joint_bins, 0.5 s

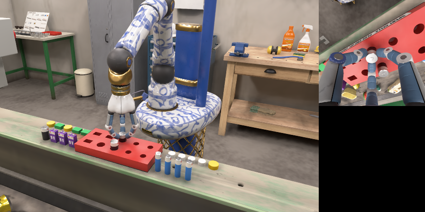R joints -35 20 -21 105 9 56 -34, 471 128 57, -1 -1 -100, 72 69 -1, 23, tips 0 -19 146, 16 9 146, -18 10 146. Torso joints 496. Base. Camera 1004 664 492, -74 -54 -40, -59 80 2

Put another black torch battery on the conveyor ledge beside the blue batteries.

124 118 129 110 122 154 138 11 128 130 127 126 126 127 131 126 128 128 128 128 128
